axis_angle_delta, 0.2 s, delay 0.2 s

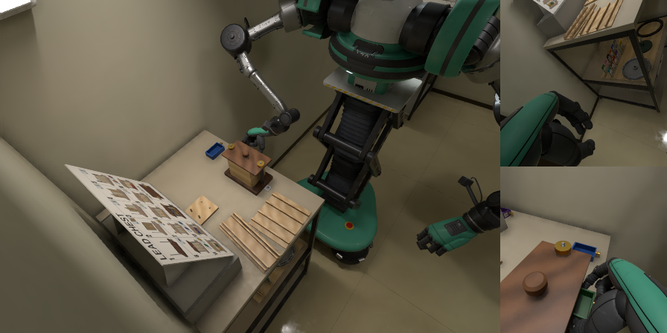R 385 -235 872, 48 1 -88, 2 -100 0, 29, tips 15 16 125, 15 77 125, 6 44 64, -10 42 57, -22 42 52. L 306 409 845, 0 0 -100, -80 60 0, 13, tips 15 -33 124, 24 -61 125, 7 -61 125, -10 -40 66, -21 -39 60. Base. Camera 862 297 1672, -41 -48 -78, -67 74 -9

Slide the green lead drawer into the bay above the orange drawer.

right position: -0.6 0.1 0.4; gripper: 3.1; thumb: 0.0 -0.2 0.0; index: 0.0 0.0 0.0; middle: 0.0 0.0 0.1; ring: 0.0 -0.1 0.1; little: 0.0 0.0 0.1
left thumb: 0.0 0.0 0.0; index: 0.1 -0.1 0.0; middle: 0.0 0.0 0.0; ring: 0.0 0.0 0.0; little: 0.0 0.0 0.0
base: 0.0 0.0 0.0
